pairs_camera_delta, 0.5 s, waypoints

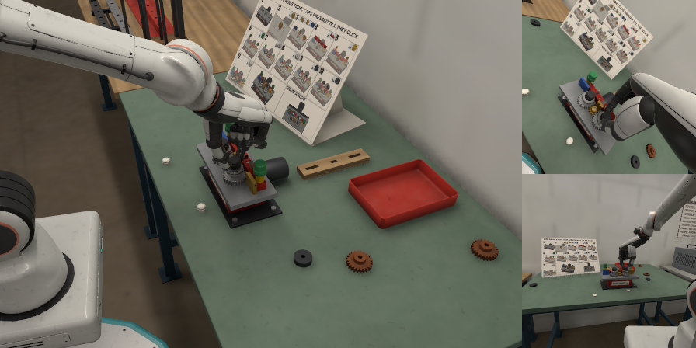R -58 -34 1031, -1 77 64, 66 -48 58, 8, tips 21 47 176, 22 89 178, 10 64 90, -15 60 80, -31 59 72. Base. Camera 755, 0 -77 -64

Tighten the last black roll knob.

position x=+0 y=+1 z=+0 rotation rx=-0.8 ry=+15.6 rz=+12.3 grip=-8 thumb thumb_x=+2 thumb_y=+8 thumb_z=-2 index index_x=+1 index_y=-10 index_z=-2 middle middle_x=+0 middle_y=+0 middle_z=-1 ring ring_x=+0 ring_y=+0 ring_z=+0 little little_x=+1 little_y=+0 little_z=+0 | base forward=+0 left=+0 turn_left=+0.0
